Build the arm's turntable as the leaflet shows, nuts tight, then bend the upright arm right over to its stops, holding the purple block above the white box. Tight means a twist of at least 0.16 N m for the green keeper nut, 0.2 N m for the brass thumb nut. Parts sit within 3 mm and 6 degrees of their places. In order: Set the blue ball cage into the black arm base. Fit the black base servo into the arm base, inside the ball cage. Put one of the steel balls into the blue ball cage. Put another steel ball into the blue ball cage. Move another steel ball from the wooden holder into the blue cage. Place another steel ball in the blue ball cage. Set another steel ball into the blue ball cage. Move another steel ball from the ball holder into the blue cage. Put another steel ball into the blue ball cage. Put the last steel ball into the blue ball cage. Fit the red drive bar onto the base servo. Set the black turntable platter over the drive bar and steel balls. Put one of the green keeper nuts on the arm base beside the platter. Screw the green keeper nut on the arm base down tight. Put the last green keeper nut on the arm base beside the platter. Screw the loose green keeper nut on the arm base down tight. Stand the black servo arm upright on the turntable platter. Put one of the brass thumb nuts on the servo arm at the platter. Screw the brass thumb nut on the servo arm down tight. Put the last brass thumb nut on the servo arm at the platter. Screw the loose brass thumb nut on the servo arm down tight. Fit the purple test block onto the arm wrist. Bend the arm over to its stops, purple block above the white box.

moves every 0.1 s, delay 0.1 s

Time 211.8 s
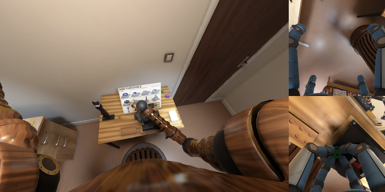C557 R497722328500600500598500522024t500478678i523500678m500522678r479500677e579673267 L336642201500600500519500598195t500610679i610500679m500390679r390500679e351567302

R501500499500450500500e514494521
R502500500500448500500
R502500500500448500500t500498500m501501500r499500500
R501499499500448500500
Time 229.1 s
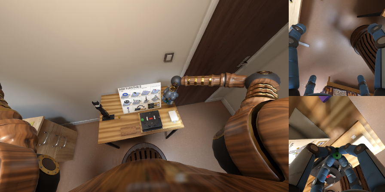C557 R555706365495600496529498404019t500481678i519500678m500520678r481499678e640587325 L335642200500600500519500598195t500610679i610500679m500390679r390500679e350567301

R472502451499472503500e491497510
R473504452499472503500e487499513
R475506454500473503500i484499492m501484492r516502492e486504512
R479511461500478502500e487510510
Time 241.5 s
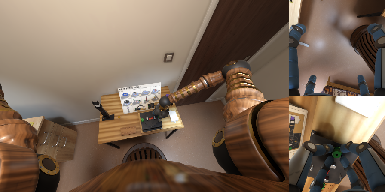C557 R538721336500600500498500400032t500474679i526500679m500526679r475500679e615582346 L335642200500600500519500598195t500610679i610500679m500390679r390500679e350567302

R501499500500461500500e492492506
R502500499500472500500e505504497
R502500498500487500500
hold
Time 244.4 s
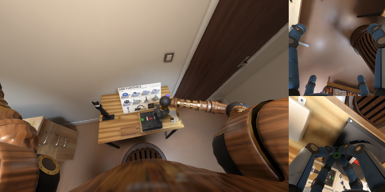C557 R538722336499600500403499524019t500481678i519500678m500519678r480501678e634634297 L335642201500600500519500598195t500610679i610500679m500390679r390500679e350567302

R501499500500552500500
R501499499500552500500
R501499499500553500500
R501499499500553499500e471535459
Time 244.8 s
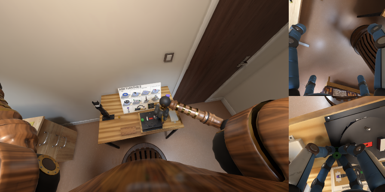C557 R538722336499600499442500581019t500481678i519500678m500519678r480500678e629646284 L335642201500600500519500598195t500610679i610500679m500390679r390500679e350567302

R501499499500552499500
R501499499501552499500
R501499499501552499500
R501499499500552500500e463523470
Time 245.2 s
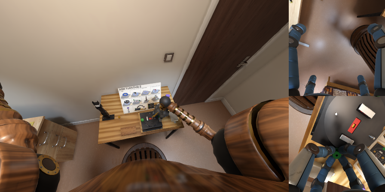C557 R538722336499600500519500598019t500481678i519500678m500519678r481500677e616660266 L336642201500600500519500598195t500610679i610500679m500390679r390500679e350567302

R501499499500552500500
R501498499500550499500
R501498499500547499500t500510494r515497492
R501499499500546500500e488504495
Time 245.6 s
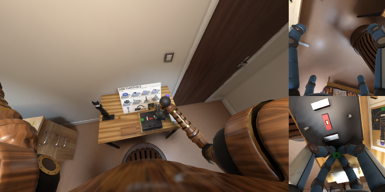C557 R538722336500600500588500548019t500481678i519500678m500519678r480500678e599669253 L336642201500600500519500598195t500610679i610500679m500390679r390500679e351567302

R501498499500547500500e498500501
R501498499500544500500e502499504
R501498499500538500500e507497507
R501498499500526500500e508497508
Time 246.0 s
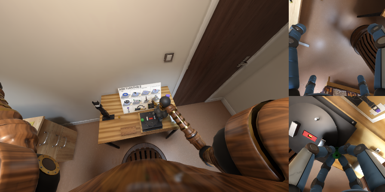C557 R538722336500600500598500483019t500480678i519500678m500519678r480499678e600668254 L336642201500600500519500598195t500610679i610500679m500390679r390500679e351567302

R501498499500512500500
Rm499487493r515499492
Rt500509495i487500493m499489494r513499493
Rt500507497i490500495m500492496r510499495
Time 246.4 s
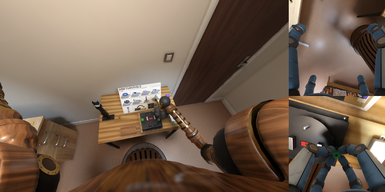C557 R538722336500600500594500466019t500480678i519500678m500519678r480499678e601668255 L336642201500600500519500598195t500610679i610500679m500390679r390500679e351567302

hold
hold
R501497498
hold
Rt500508495i488500493m500491495r511499494
Rt500510494i486500492m500489494r513499493
Rt500511494i485500491m500487493r515499492
R501499499i484499491m500486493
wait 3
R501498498500496500500t500509495i487500493m500489494r513499493e509496507
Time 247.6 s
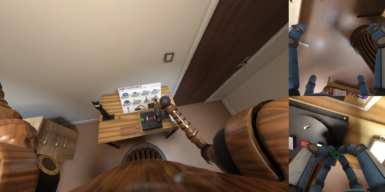C557 R538722336500600500594500466019t500480678i519500678m500519678r480499678e601668255 L336642201500600500519500598195t500610679i610500679m500390679r390500679e350567302

R500498498500490500500t500504498i494500497m500495498r506500497e518492515
R500498498500480500500t500499500i500499500m500501500r499500500
R501498498500470501500i501500500m500501500r499500500
R501498499500459501500t500498500i501499500m500501500r498500500
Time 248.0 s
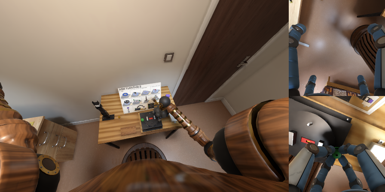C557 R538722336501600500598499482021t500479678i520500678m500520678r480499678e607665259 L336641201500600500519500598195t500610679i610500679m500390679r390500679e350567302

R501499499500450500500t500498500i501499499m500502500r497500500
R501500499500447500500t500498500i501499499
R501500500500448501500i501499499m501502499
R501499500500452501500i501499499
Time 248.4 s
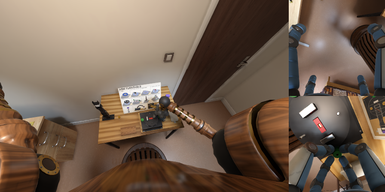C557 R538721336501600500586499550026t500477678i523500678m499522679r477499678e620655273 L336642201500600500519500598195t500610679i610500679m500390679r390500679e350567302

R501499499500455501500
R501500499499455501500t500499500i502500500m500502500r499501500e516474530
R502500499499451501500i502501501m500502501r498501500
R502499499500448501500t500499500
